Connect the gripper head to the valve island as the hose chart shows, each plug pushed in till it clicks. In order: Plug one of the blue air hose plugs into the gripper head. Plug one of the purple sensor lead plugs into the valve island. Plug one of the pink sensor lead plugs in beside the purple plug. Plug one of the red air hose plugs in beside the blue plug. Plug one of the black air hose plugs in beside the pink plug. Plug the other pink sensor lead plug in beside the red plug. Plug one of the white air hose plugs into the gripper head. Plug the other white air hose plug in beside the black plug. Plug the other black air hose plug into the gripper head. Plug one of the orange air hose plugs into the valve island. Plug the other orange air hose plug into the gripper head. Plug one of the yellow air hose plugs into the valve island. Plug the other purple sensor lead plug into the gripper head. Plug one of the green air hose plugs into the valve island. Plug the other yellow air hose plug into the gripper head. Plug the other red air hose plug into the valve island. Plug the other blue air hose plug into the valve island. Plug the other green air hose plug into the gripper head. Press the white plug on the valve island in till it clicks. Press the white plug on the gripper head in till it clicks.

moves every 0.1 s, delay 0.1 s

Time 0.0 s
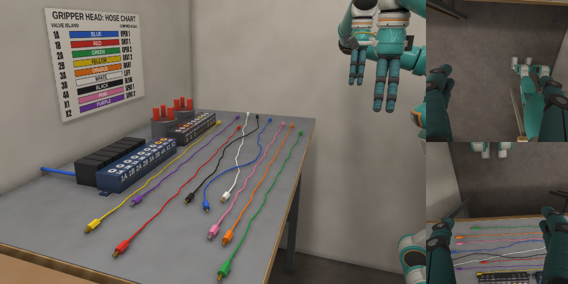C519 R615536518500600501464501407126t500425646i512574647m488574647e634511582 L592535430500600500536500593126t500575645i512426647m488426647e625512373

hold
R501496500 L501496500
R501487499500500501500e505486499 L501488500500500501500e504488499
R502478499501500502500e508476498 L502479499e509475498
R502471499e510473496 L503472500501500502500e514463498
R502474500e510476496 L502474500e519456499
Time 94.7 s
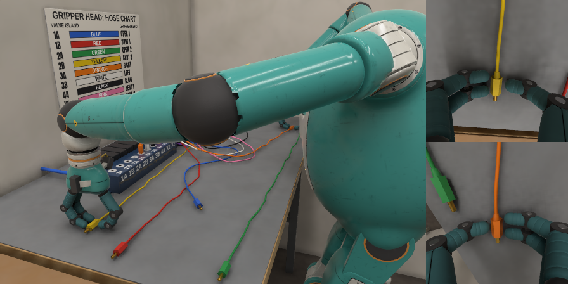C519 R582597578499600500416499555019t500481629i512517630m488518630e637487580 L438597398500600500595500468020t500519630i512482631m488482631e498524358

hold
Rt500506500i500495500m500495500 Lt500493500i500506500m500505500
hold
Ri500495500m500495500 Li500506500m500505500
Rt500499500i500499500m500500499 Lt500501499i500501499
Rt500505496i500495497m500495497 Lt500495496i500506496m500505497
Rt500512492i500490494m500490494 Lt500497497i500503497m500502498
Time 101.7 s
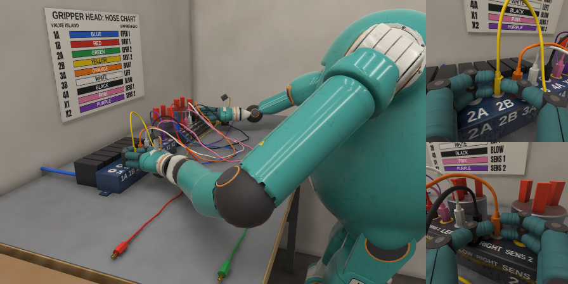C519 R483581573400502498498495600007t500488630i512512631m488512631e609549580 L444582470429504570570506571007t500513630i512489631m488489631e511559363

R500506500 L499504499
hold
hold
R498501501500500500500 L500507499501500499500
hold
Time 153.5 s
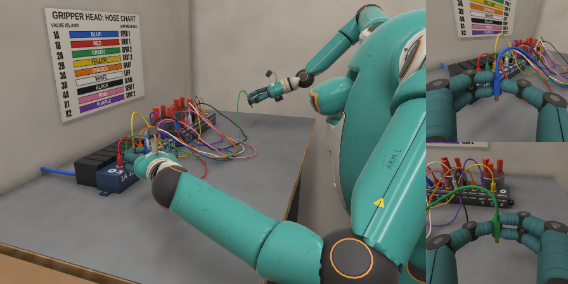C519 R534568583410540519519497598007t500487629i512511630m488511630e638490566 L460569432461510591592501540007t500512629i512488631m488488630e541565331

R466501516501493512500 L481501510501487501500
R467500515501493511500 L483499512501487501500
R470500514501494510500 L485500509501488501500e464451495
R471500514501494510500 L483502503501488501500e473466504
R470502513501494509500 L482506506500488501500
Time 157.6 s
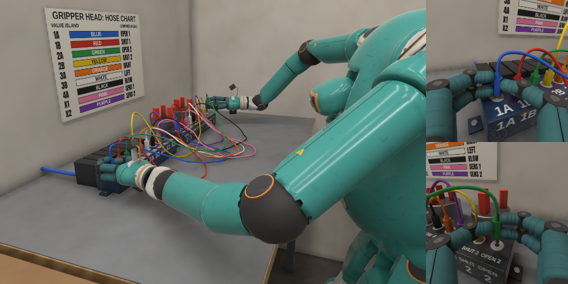C519 R492575597400504498497496600007t500487628i512511631m488512630e592519566 L434580446426504567567504574007t500512629i512488630m488488630e521556350

hold
R500503500
R500505500 Lt500485488m500511495
R499506500
R499506500
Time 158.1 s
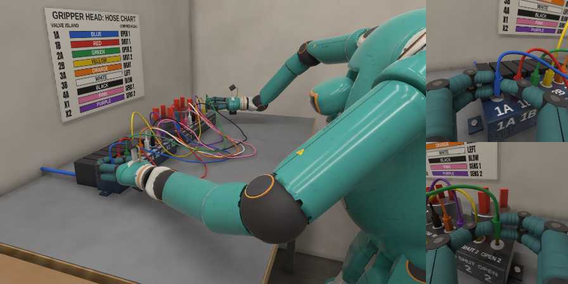C519 R492577597400503497497496600007t500487628i512511631m488512630e591521566 L434580446426504567567504574007t500512629i512488630m488488630e521556350

R499507499e494504497
R499507499
R499506500
R500506500
R500505500
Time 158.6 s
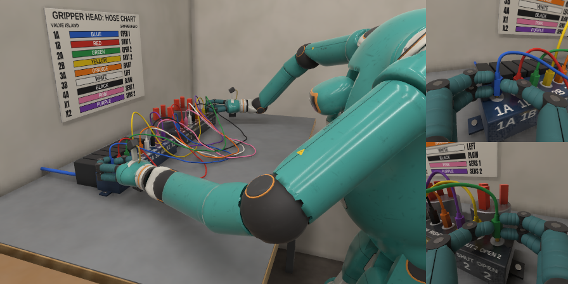C519 R492579597400503497497496600007t500487628i512511631m488512630e590522565 L434580446426504567567504574007t500512629i512488630m488488630e521556350

hold
hold
hold
R500508500 L499506500
R500514500 L499511500
R500517499 L499515500
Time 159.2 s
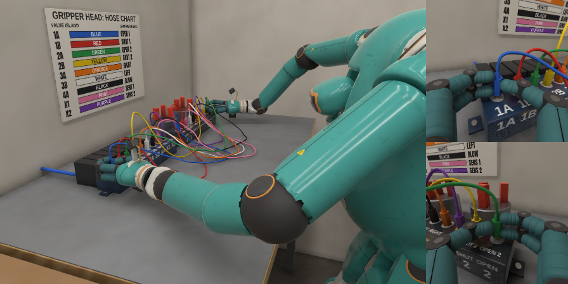C519 R492580597400503498497496600007t500487628i512511631m488512630e589525564 L434581446426503567567504574007t500513629i512489630m488488630e522558351

R500519499 L499518500
R500516500 L499516500
Rt500515490i500486492 Lt500485489i500513492m500513493
R500513499 L499510500
R500509499 L499507500
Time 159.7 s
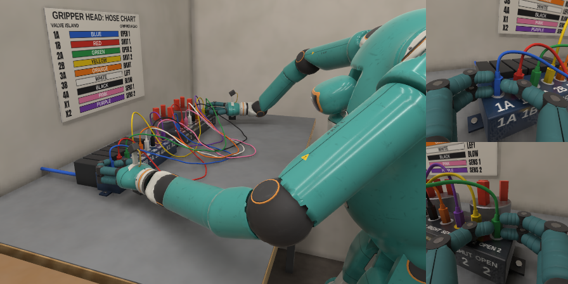C519 R492581597400501498498495600007t500488628i512512631m488512630e588527563 L434582446426503567567504574007t500513629i512489630m488489630e523559353

R500507499 L499505500
R500505500 L499503500
hold
hold
R500504499t500511493i500489494m500490494 L499502500t500488492i500510494m500510495
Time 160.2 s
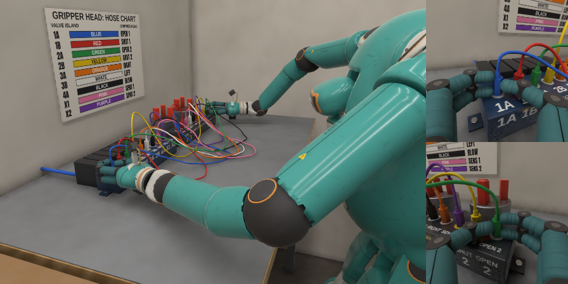C519 R492581597400503498498496600007t500488629i512512631m488512630e589525565 L434582446426504567567504574007t500513629i512489630m488489630e522558351

R501502500t500504498i500496498m500496498 L500501500t500496497i500504498m500504498
R504501500t500499500i500501500m500501500 L502499497t500501500i500499500m500499500
R508499500t500498500i500502500m500502500 L506498494t500502500i500498500m500498500
R516496500t500496500i500504500m500504500 L512495490t500503500i500496500m500496500
R523494500t500496499i500504499m500504499 L517493486t500503499i500495500m500495500
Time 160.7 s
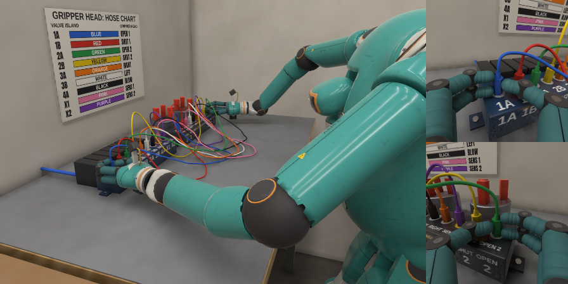C519 R494581597400504498497496600010t500486629i512514631m488513631e592522566 L435581444426504567567504574010t500515630i512488630m488488630e523557347

R520494500t500496500i500504500m500504500 L516494488t500504500i500495500
R514497500 L512497491i500497500m500497500
R507499500i500501500e502494501 L506499496
Rt500499501
hold
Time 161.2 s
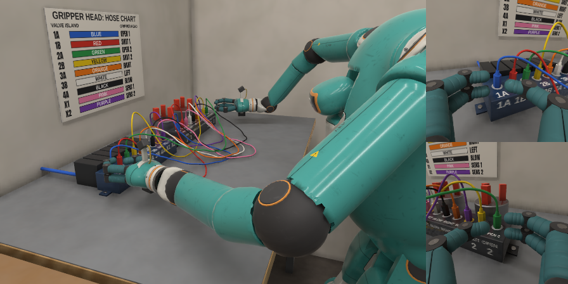C519 R502578598400503498498496600019t500482629i512517631m488517630e597518568 L441578439426504567567504574019t500519629i512483631m488483630e524554340

hold
L500502500
hold
R500503500
R500504500
hold
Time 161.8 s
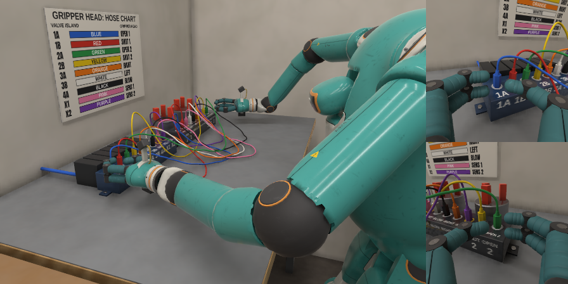C519 R502578597400504497497496600019t500481630i512517631m488517631e596518568 L441578439426504567567504574019t500519629i512482631m488483630e524554341

hold
hold
R505496500500499500500t500494500i500507500m500507500 L504496497t500506500i500494500m500494500
R511488500500497500500t500486500i500515500m500515500 L509488494t500514501i500485501m500485501
R520476499500494499500t500483506i500522511m500522511 L517475489t500516507i500478512m500478512
R528468498500491499500t500479515i500522515m500522515 L523466484t500521514i500478515m500478515
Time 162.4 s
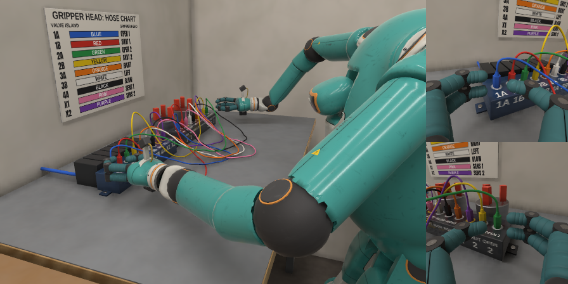C519 R504576597400503496495496600031t500475630i512523631m488523631e599516569 L443576438426504567567504574030t500525630i512477631m488477630e524552338

R531463497500490500500t500476514i500523512m500523513 L526462482t500528514i500477512m500477512
R530464497500490500500t500479508i500515505 L526464483t500523509i500485505m500485505
R522473498500492500500i500513502m500513502 L519474488500501500500t500514503i500487502m500487502
R513484499500495500500 L511484493
R506494500t500497500 L505493497
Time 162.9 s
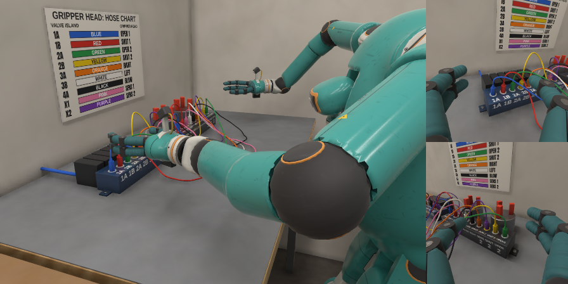C519 R519557596402504479479496598096t500443645i512556647m488556647e614501570 L456556429426504567567504574097t500559646i512444647m488445646e527534323

hold
R500500500
L499500500
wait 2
R499499500
hold
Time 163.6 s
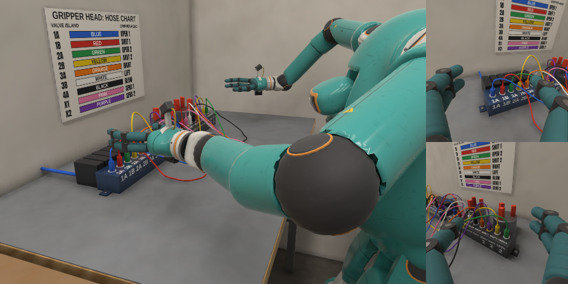C519 R520556596402504478478496597101t500441645i512559647m488558647e615501570 L457555428426504567567504574100t500559646i512442647m488442647e527534322

R500499500
hold
hold
hold
R499499496t500493501i500507500m500507500 L501499501500503500500t500508500i500492500m500492500
R498497490500502499500t500484501i500515500m500515500 L502497502499507499500t500514501i500488501m500487501
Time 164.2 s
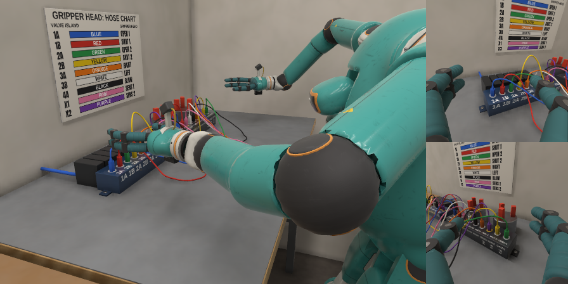C519 R520555595402504478478496597104t500439645i512560647m488560647e615500570 L457555429427504568568504573104t500561646i512440647m488440647e527534322

R496493480500505499500t500486500m500514500 L504494503499513498500i500488500
R494489471501506498500 L506491505500518498500t500506500i500491500m500492500
R493488466501507498500i500502500 L507491507500522497500t500503499i500496499
R492487464501508498500 L507492507498523497500
R492487461501508497500 L506493505498524497500e506536513
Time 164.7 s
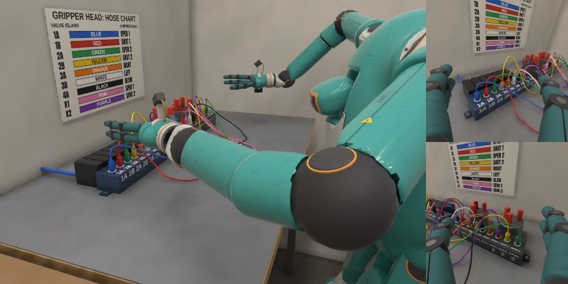C519 R517550580401507490490495599126t500425645i512574647m488574647e626493569 L460551432454509588589500546126t500574646i512427647m488427647e531540321

R491486459502508496500 L507491506499527496500e495526520
R491487461504505493500 L509489508499528496500e484512525
R490490464506500489500 L509489510499528496500e477501528
R488492468509492484500 L509489511498528497500
R487496473512486479500 L508492511495527497500
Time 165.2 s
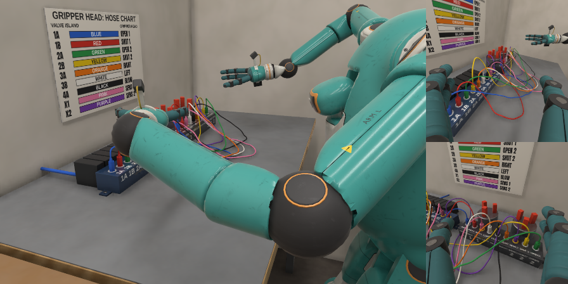C519 R512544561402521496494488599126t500425645i512574647m488574647e631490567 L465546436499512599600493502126t500575646i512426646m488426647e526547331

R487498477514481475500 L508492512489523498500
R486499477515478472500 L507494514482518501500
R486499478516477471500 L506496516473513505500
R486500478516477471500 L505498517466508509500
R486500477516477471500 L505499517462505511500
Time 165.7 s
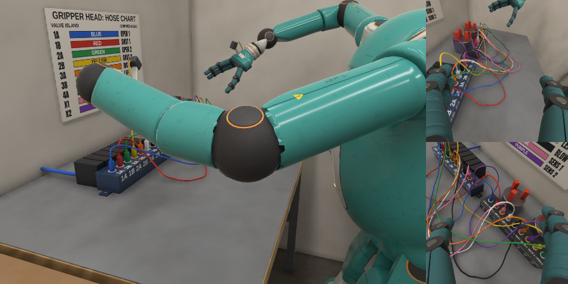C519 R505544547435571475444476579126t500425645i512574647m488574647e616485567 L470543444531550581595489471126t500575646i512426646m488426647e508526350

R485501477517477471500 L505501518461505512500
R485501477517477471500 L504501519460505512500e486448551
R485502476516478471500 L504502519460504512500e492451561
R487502478515480473500 L504502518464504512500e499458563
R489501480514481476500 L504501517468504511500e505467563
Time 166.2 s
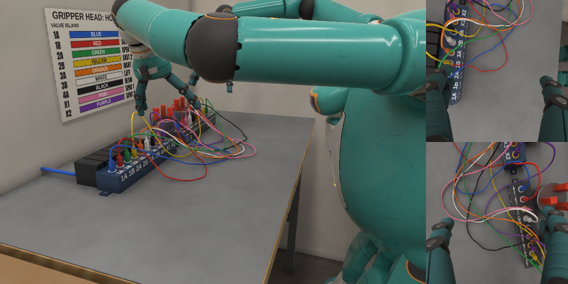C519 R498544536486597482411495546126t500425645i512574647m488574647e585480558 L471545451521593530595488471126t500575646i512426646m488426647e503505371

R492502485511486482500 L503502512475503508500
R494502490507491489500 L502500507484502505500
R498501495504496494500 L502500504492501503500
hold
R500500500
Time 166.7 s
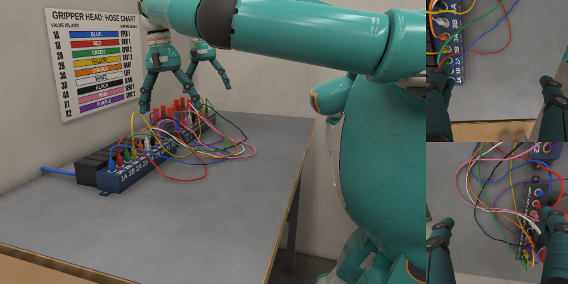C519 R496545530512599496405513529126t500425645i512574647m488574647e563480543 L472545455511599496595488472126t500575646i512426646m488426647e506495394

hold
hold
hold
L500500500 B502499499
B511494493
B524486485
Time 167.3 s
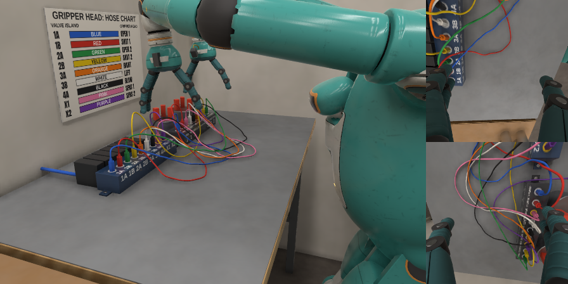C519 R496544532512599497405512530126t500425645i512574647m488574647e562480544 L472544457511599497595489471126t500575646i512426646m488426647e504495397

B534479479
B536478478
B530482482
B516491491
hold
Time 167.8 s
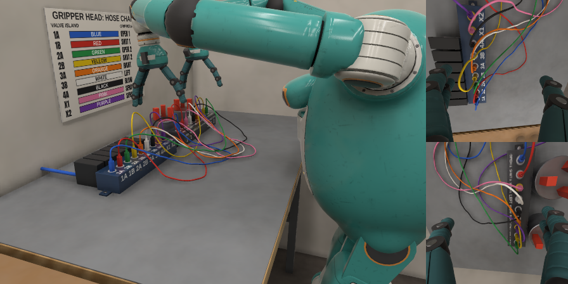C519 R489546554512599495408513536126t500425645i512574647m488574647e558480559 L460545481511599495593488465126t500575646i512426646m488426647e491495416

hold
hold
hold
hold
hold
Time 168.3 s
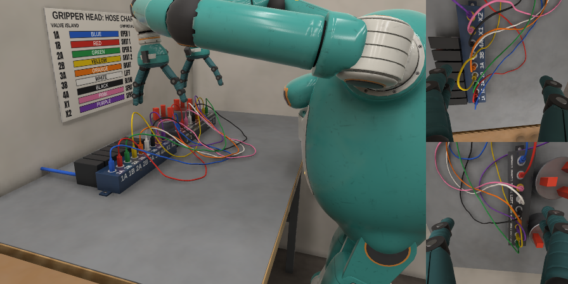C519 R490545553512599495407513536126t500425645i512574647m488574647e558480560 L461545480511599496593488465126t500575646i512426646m488426647e490495417

hold
hold
hold
R500506501 L499507502
R500512501 L500513502
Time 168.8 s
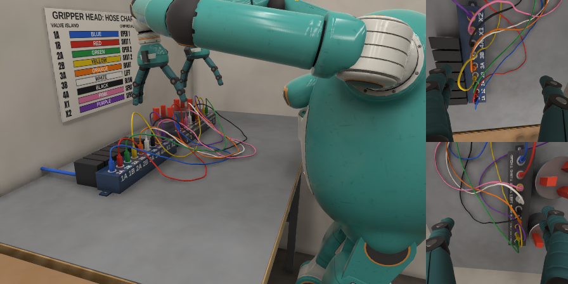C519 R490546553512599495407512536126t500425645i512574647m488574647e558480560 L461546480511599496593488465126t500575646i512426646m488426647e490495417

R500520501 L500522501
R500526500 L499529501
R500529500 L499533500
R499530500 L500532500
R500529500e497510501 L501530500
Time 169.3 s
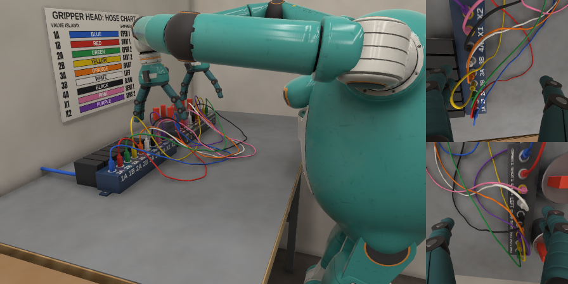C519 R490560553512599495407513536126t500425645i512574647m488574647e557487562 L461561480511599496593488465126t500575646i512426646m488426647e489504416

R501528500 L503527500
R503521499 L505518498
R506514498 L508509496
R508507497 L510504496e498498491
R509504497 L511504496
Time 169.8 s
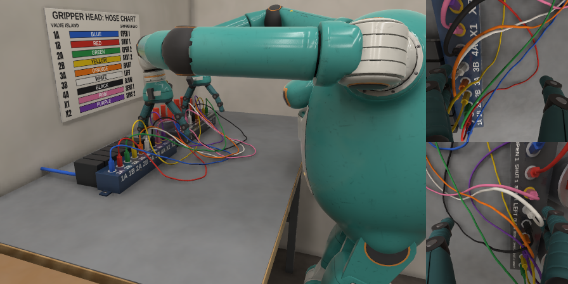C519 R492570552512599495407513536126t500425645i512574647m488574647e556490563 L464570479511599496593489464126t500575646i512426646m488426647e488508414

R507503497 L509503496
R505503498 L506502498
hold
R501500500 L501500500
hold
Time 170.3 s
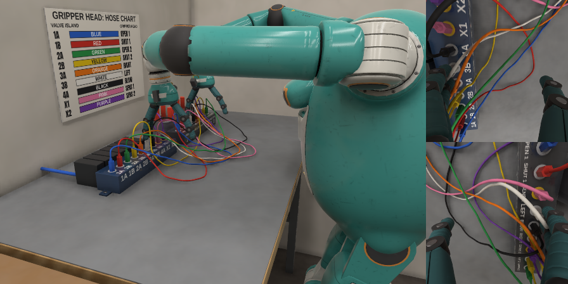C519 R495571551511599495407512536126t500425645i512574647m488575647e559490565 L467571478511599496593489465126t500575646i512426646m488426647e487508411

Li500501501m500499500
Rm500499500
hold
Lm500501500
Rm500499500
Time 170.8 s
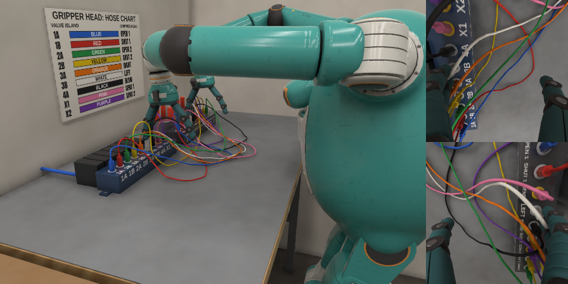C519 R495571551512599495407513536126t500425645i512574647m488574646e559490565 L467571478511599496593488464126t500575646i512425646m488426647e487508411

Li500502501
hold
Rm500499501
R501500500 L499501499
R502501501
R502502501 L499503499
R502503501 L499504500
R501505501 L499505500
R500506501m500501500 L499506500
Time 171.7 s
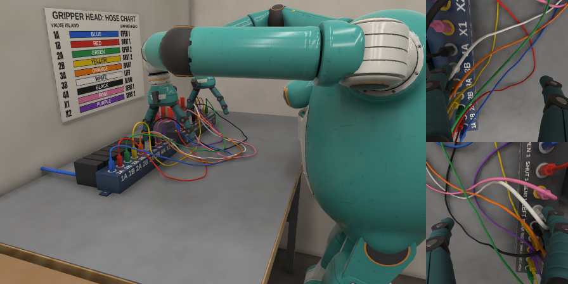C519 R496572551511599495407512536126t500425645i512574647m488573647e559490565 L467572477511599496593489464126t500575646i512426647m488426647e487508411

R500506500 L500506500i500501500
R500506500 L500506500
R500507500m500500499 L500507500
R500509500i500499500 L500508500i500501500
R501509500500499499500 L500508500m500502501
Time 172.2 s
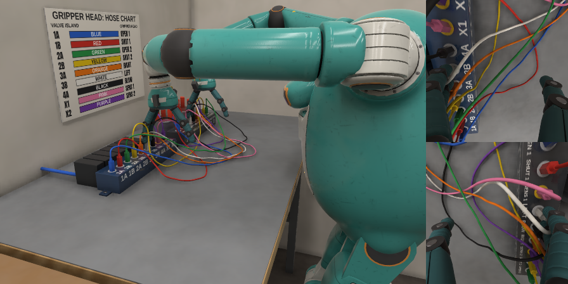C519 R495574552510599496407511536126t500425645i512575646m488575646e559491565 L466574478509599496593490464126t500575646i512426647m488425646e487510411

R501508500
Rm500498501 L500507500499500497500
R500507500499500497500i500497501 Lm500504502
Rm500497502
R499501500499500498500i500496502 L499501500499500498500m500505502
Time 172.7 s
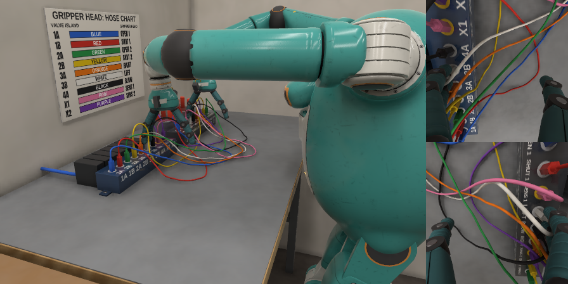C519 R495575552508600497407509536126t500425645i512576645m488576645e560491566 L466574478508600497593491465126t500575646i512426646m488424646e487510410

Rm500497502
R500501500m500497502 Lm500505502
hold
Lm500504502
Ri500498501m500498500
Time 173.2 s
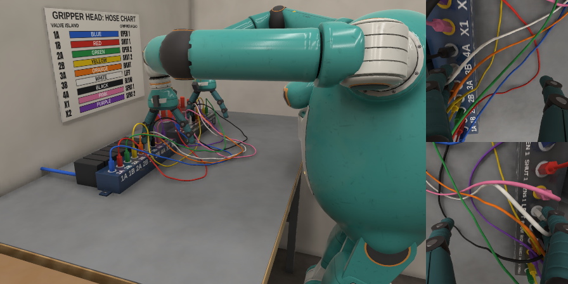C519 R495574552508600497407509536126t500425645i512574647m488574647e560491566 L466574478508600497593491465126t500575646i512427647m488426646e487510410

hold
R501504499499499497500 L501503499499501497500
R502505499499499496500m500499500 L501504499i500499500
R502507499499499496500 L501506499499500497500
R502509500498499496500i500498501 L502508499499500496500m500505502
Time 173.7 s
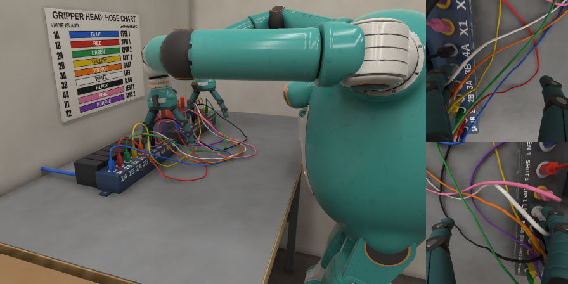C519 R495574552510599496407511535126t500425645i512574647m488574646e559491565 L466574477510599496593490464126t500575646i512426647m488425647e487510411

R502510500498500496500
R502510499 L501509499498501496500
R502510499499499495500m500497502 Li500501501m500507502
Lm500508502
Ri500495502 Li500502501
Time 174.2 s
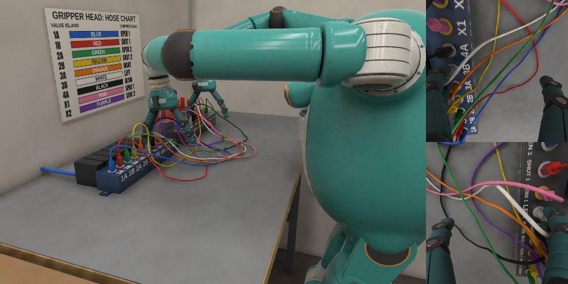C519 R496574551510599496407511535126t500425645i512576646m488576645e559492565 L467574477510599496593489464126t500575646i512425646m488424646e488510411

R498501501500500500500m500495502 L498500501499500498500m500509503
Rm500495502 Lm500509504
Li500502501
hold
Li500499500
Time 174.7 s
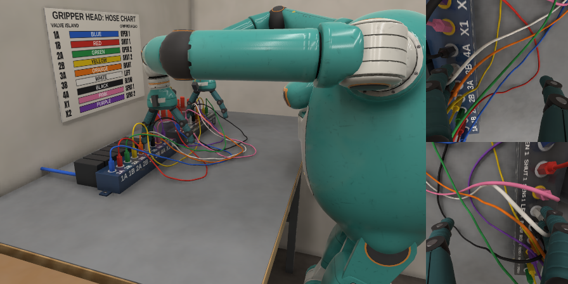C519 R495574552508600497407509536126t500425645i512572647m488572647e560491566 L466574478510599496593489464126t500575646i512428647m488427647e487510411

Rm500500501
R501503499499500498500i500499500 L502503499499500497500
R501504499i500499500 L503504499i500498499m500505502
R501506499499500497500i500499500m500500499 L503506499499500497500
R502507499i500500501 L503508499
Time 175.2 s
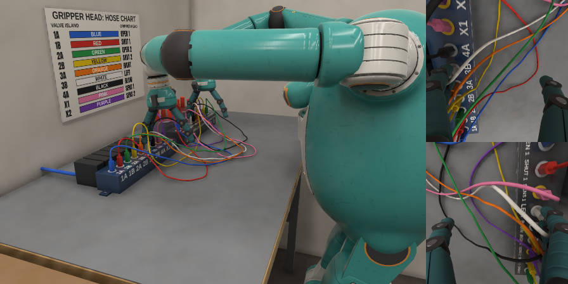C519 R495574552509600497407510536126t500425645i512573647m488573648e560491566 L466574477511599496593488464126t500575646i512427647m488426647e487510411

R502509499498499497500i500500501m500500499 L503509500499500497500
R502510500i500499500 L502510500
R502509500499499496500 L502510500
R501509500 Lm500508503
hold
